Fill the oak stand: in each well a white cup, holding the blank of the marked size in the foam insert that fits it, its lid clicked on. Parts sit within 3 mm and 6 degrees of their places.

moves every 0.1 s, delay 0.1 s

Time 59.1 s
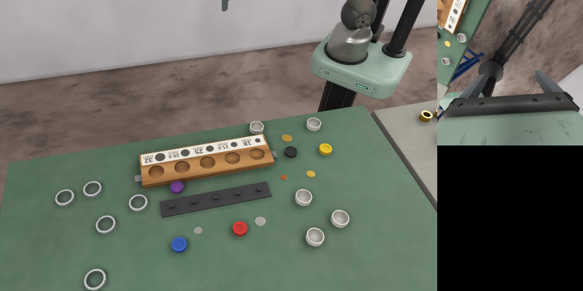C550 R494647518500600500417500556110e581586541

hold
B501499501
B504496504
B509492509
B514487514
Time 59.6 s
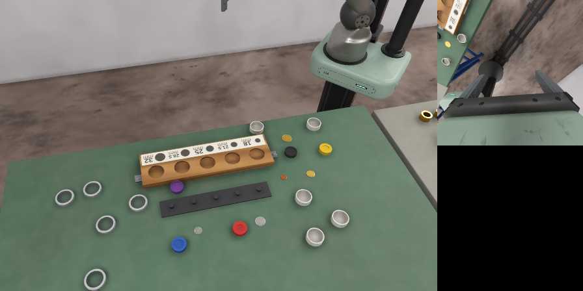C550 R493647516500600500417500556110e580586541

B518482518
B522479522
B525475526
B528470530
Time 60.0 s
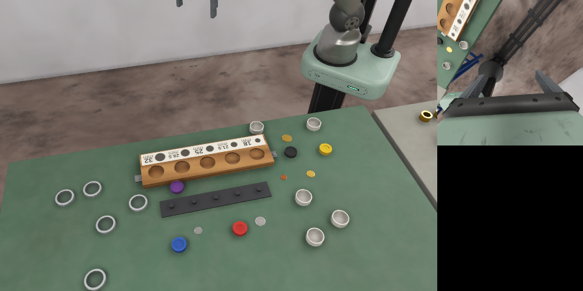C550 R483647505500600500414500550110e571586536

B531466533
B534461536
B536457539
B536453542
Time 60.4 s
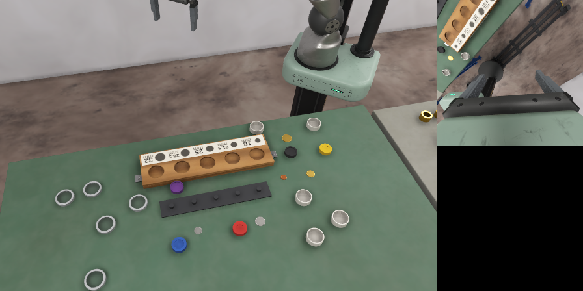C550 R468647487500600500409500541110e553586527

B536449544
B537445546
B537442547
B535439548
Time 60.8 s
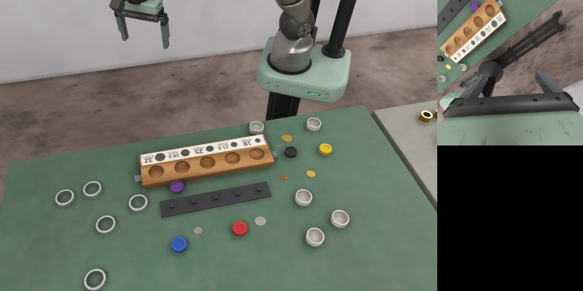C550 R450647463500600500404500528110e528586515

B533438548
B531437549
B527435548
B525435548
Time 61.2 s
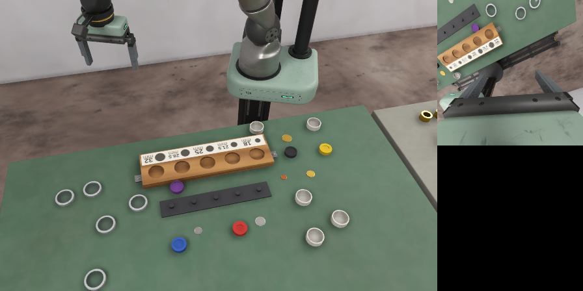C550 R432647439500600500401500513110e502586502

B523437546
B519439545
B515441543
B513444541
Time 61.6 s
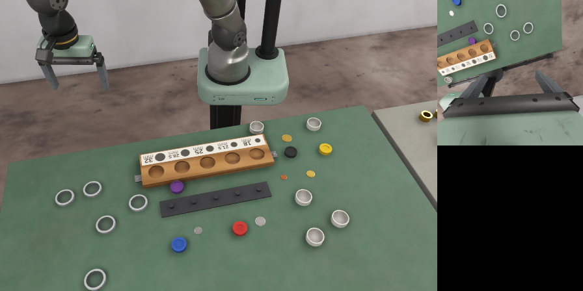C550 R417647419500600500400500499110e478586490

B511448538
B507452535
B505456531
B505461528
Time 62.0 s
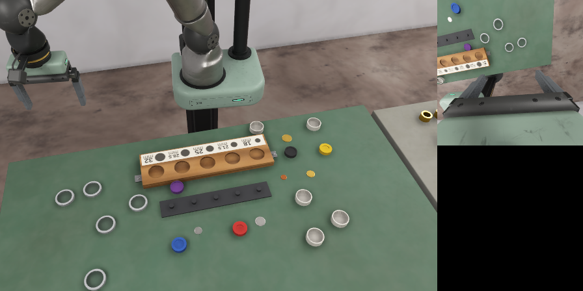C550 R407647405500600500401500487110e459586481

B503467524
B501473520
B501479516
B501485512
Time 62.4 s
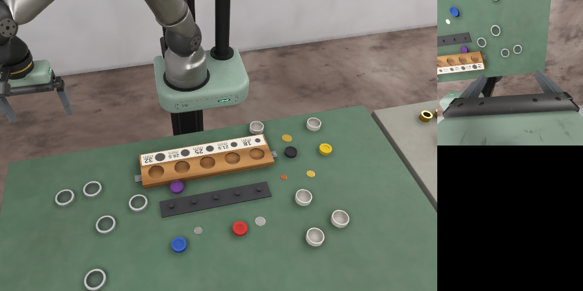C550 R402647396500600500402500480110e447586476

B500491507
B500496503
hold
hold
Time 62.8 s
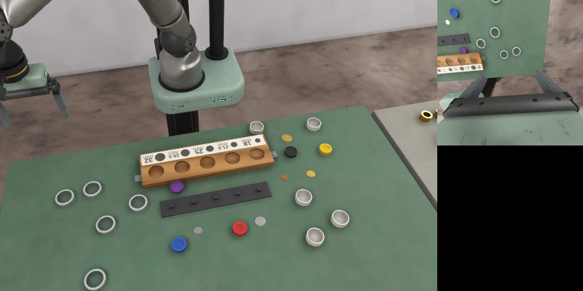C550 R401647394500600500402500478110e444586474

hold
hold
hold
R509504498
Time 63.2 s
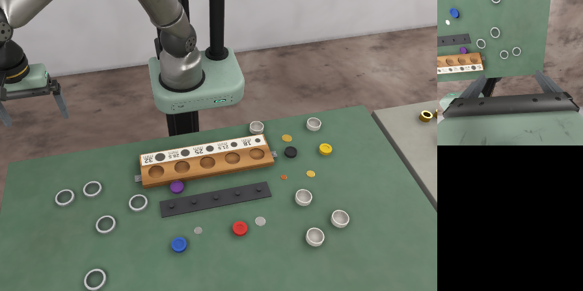C550 R401647394500600500402500478110e444586474

R520508496
R531511494500499500500
R538514493500499500460
R544517491500499500460
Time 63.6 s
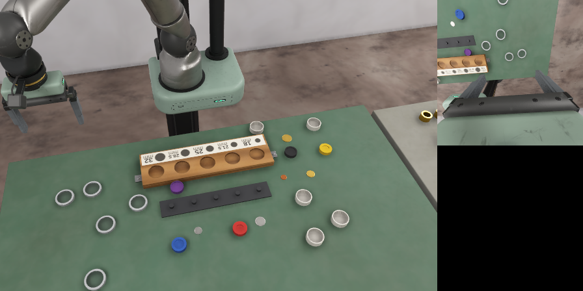C550 R412651392500600500403500478107e447585474

R548519490500499500470
R549519491500499500500
R549519491500499500500
R550519490
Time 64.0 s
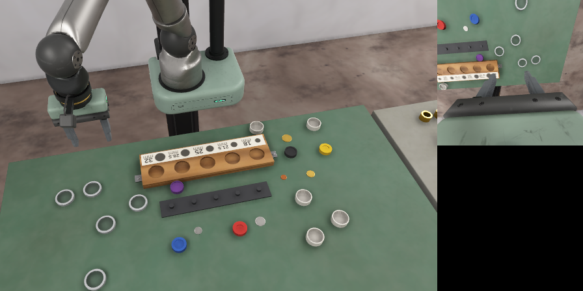C550 R433660388500600500403500476062e453583474

R550519490500499499500
R549519491
R549519491500499500500
R550520490
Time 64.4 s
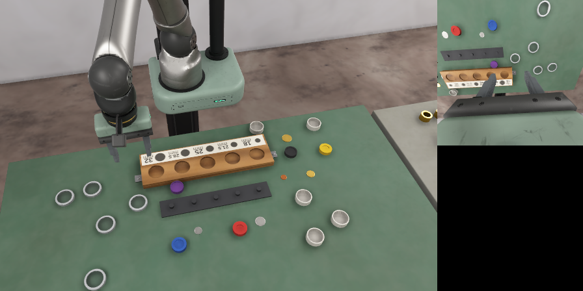C550 R455668384500600500403500475062e458584471

R550520490499499500500
R549519490
R549519490500499499500
R549519490
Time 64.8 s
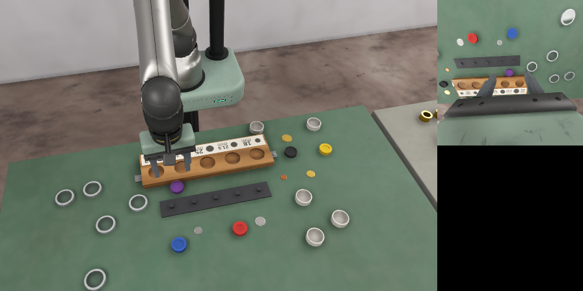C550 R477677379500600500403500474062e463587464

R549519491500499500500e512512479
R550519491
R549519490500499500500
R549519490
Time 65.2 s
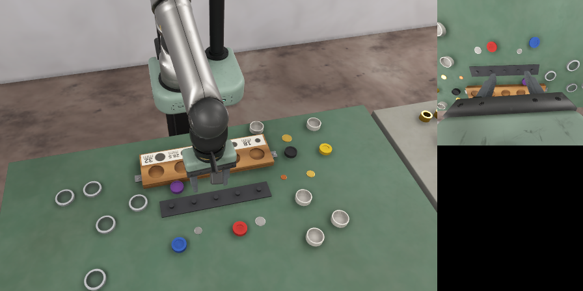C550 R499686375500600501404500473062e469592455

R549519491499499500500
R549520491499498499500
R549520490
R549520490
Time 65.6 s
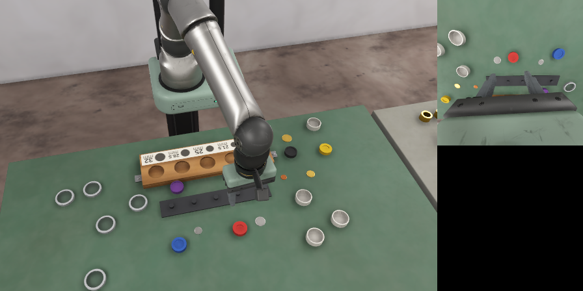C550 R521695371500600500404500470062e479600445

R550519491500499500500
R549519491
R549520490
R549521490499499500500
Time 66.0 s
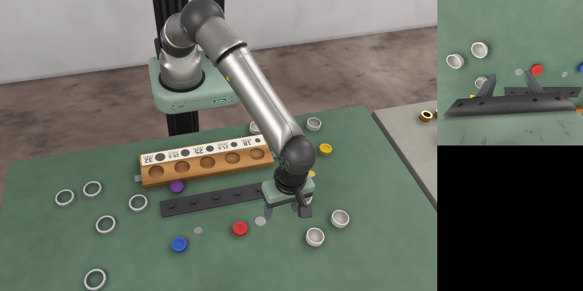C550 R543703366500600501405500469062e492612437

R547521491
R540522492500499499500
R532522493
R521521496
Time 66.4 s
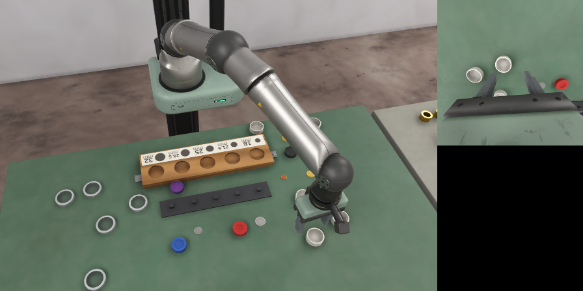C550 R563713363500600501405500468062e507629431

R510518499
R503510499
hold
hold
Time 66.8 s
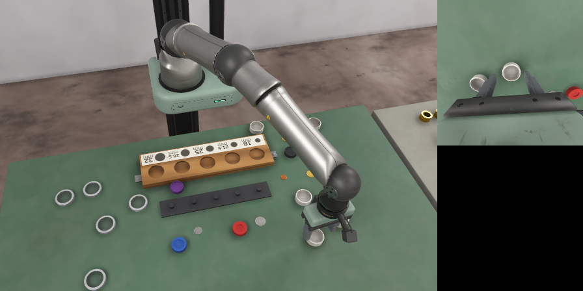C550 R567719362500600500405500468062e512637430

hold
R498508499
R496515499500500500496
R497515500
R499510500
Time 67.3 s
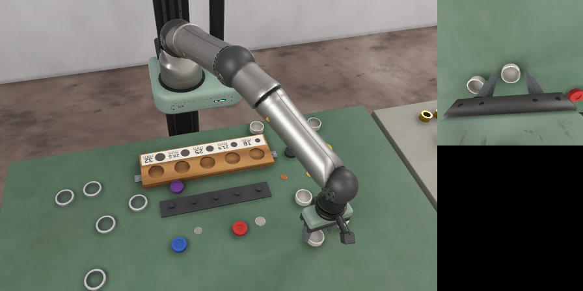C550 R566722362500600500405500468058e511638429

R500506500
hold
hold
R500499500500500500460
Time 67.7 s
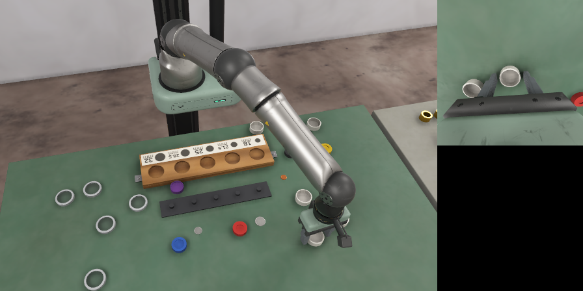C550 R566725362500600500405500468058e511639429

R500500500500500500460
R500500500500500500460
R499500500500500500490
R500498500500500500490
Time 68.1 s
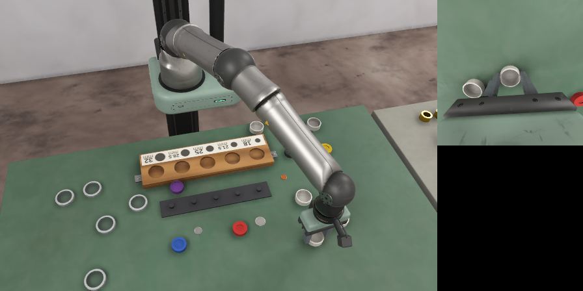C550 R566725362500600500405500468045e511639429

R500490500500500500490
R499480501
R491472505
R482470510e481466507
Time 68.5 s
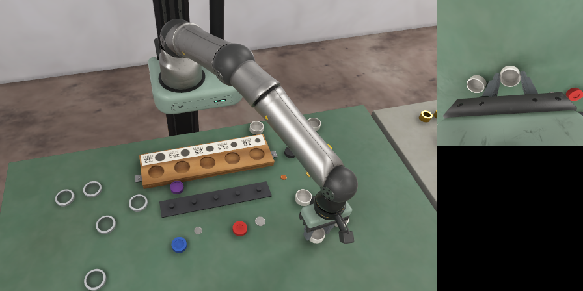C550 R565719362500600500405500468044e511636429

R471475518500501500500e473458511
R462485524e469455515
R456493527500501501500
R455497527501502501500
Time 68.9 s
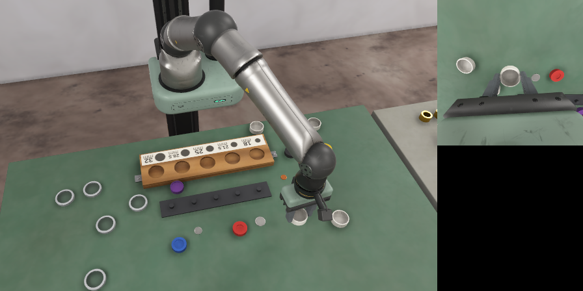C550 R551710371500600499405500469044e500618435

R455499527501502500500
R455499527
R455500527500501500500
R456500527
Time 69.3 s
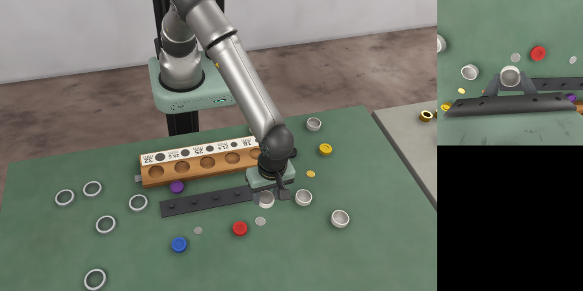C550 R531710383500600499404500471044e487603443

R456500527501501501500
R455500527501502501500
R455500526
R455499526500501500500
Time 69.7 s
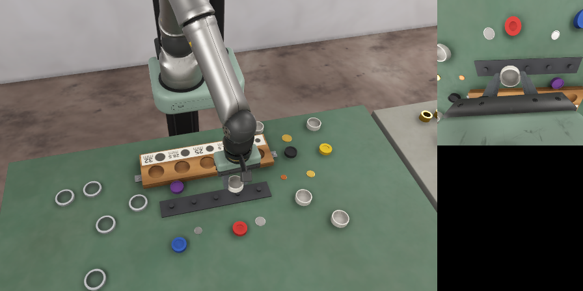C550 R511710395500600500404500473044e478593453

R455500527500501500500
R455500527501501500500
R456501527501502500500
R457502526
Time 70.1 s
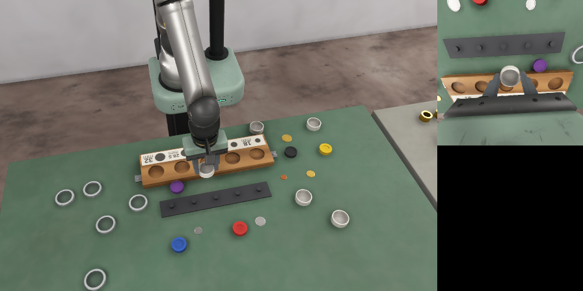C550 R491710407500600500403500475044e469586464

R462506523500501501500
R469511519
R481515511
R493515504
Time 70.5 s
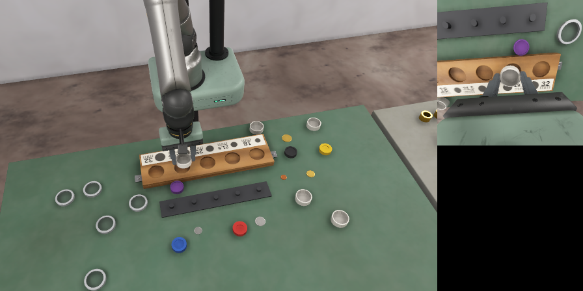C550 R475713416500600500403500476044e465583471

R499510500
hold
hold
hold
R500505500
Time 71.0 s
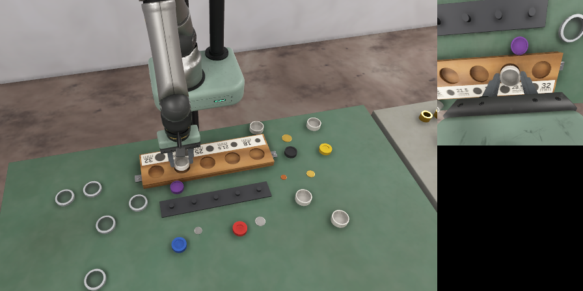C550 R475717417500600500403500476044e464585468

R500509501
R501510500
R501509500
R500506500
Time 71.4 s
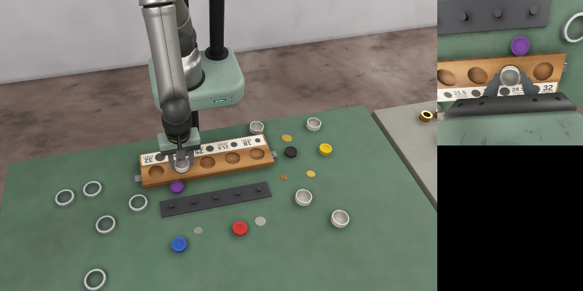C550 R475720417500600500403500476044e464586466

R500503500
hold
R500501500500500500510
hold
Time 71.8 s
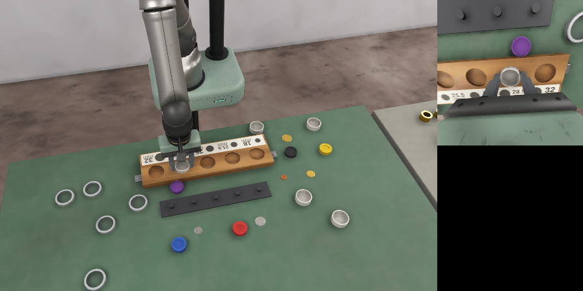C550 R475722417500600500403500476044e464587464

hold
hold
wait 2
R500489500
R503479499
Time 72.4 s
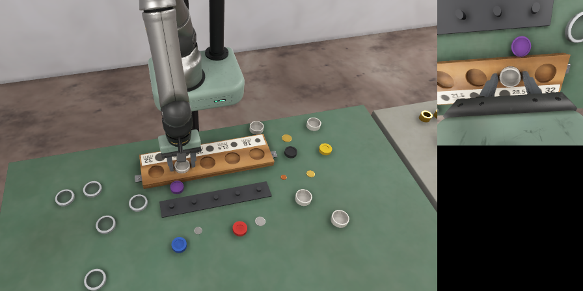C550 R475722417500600500403500476054e464587464

R517478495
R532483491500498500508e507498504
R544490489501497500500
R549495487501497500500
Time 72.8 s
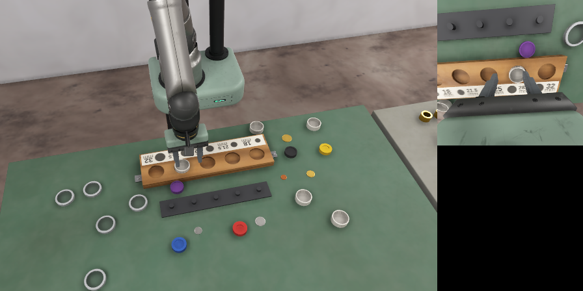C550 R482713415500600500403499475062e466584469

R552499485500497500500
R552500486500497499500
R552500486500497499500
R553500486500497500500
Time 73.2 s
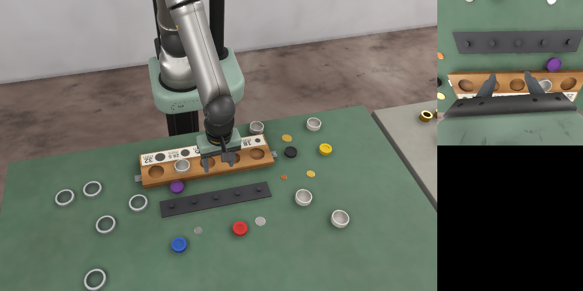C550 R505712409500600500404500471062e474588462

R553500486500497500500
R552500486499496499500
R551500486499496499500
R552500486500497500500
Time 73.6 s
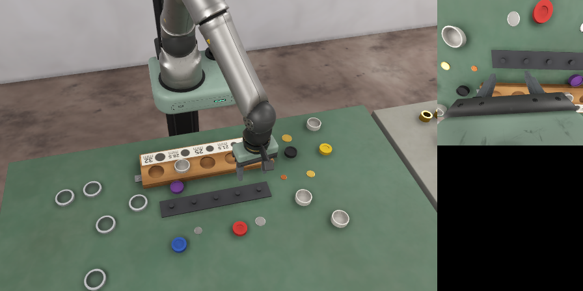C550 R528712402500600500406500466062e484594454

R552501486500497500500
R551503486500497499500
R545506488500497499500
R537509490
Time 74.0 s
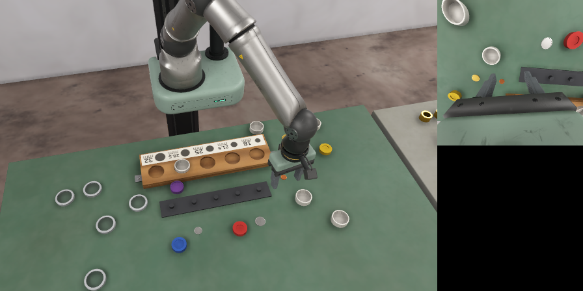C550 R551712396500600501408500461062e496603447

R523513494499499500500
R511515497
R504509498
R502502499
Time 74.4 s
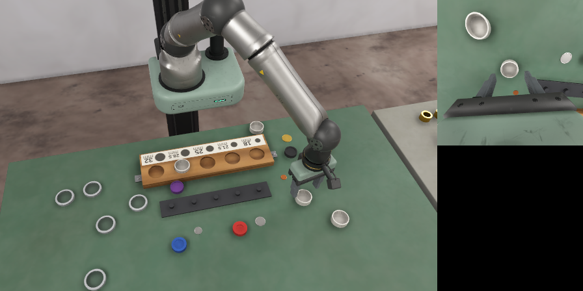C550 R562718393500600500409500459062e504611443

hold
hold
R499509500
R498516499500500500496
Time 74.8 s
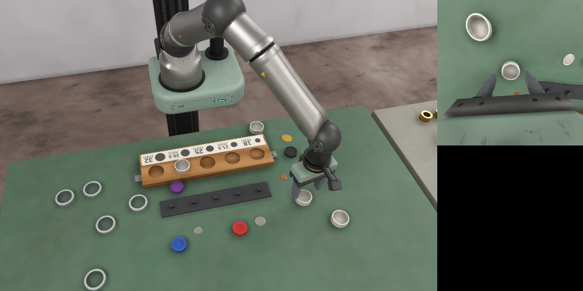C550 R563718393500600500409500459062e505611442

R499516499
R500511500
R500506500
hold
